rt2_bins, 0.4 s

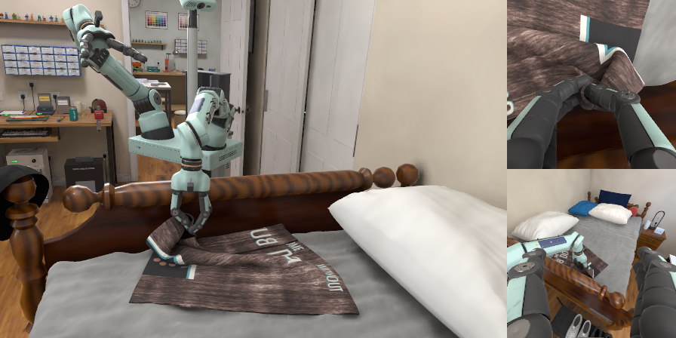R 709 242 1450, 30 87 -39, 94 -33 0, 152, tips 0 -92 177, 15 91 178, -15 91 178. L 755 555 981, 11 1 -99, 62 -78 6, 0, tips 0 -3 173, 15 -11 180, -15 -22 174. Camera 1598 1186 1526, -85 -42 -32, -46 89 5

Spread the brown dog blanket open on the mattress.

0 128 128 128 128 128 128 0 128 128 128 128 128 128 128 128 128 135 139 109 131 121 128 255 128 132 130 128 125 129 128 128 128
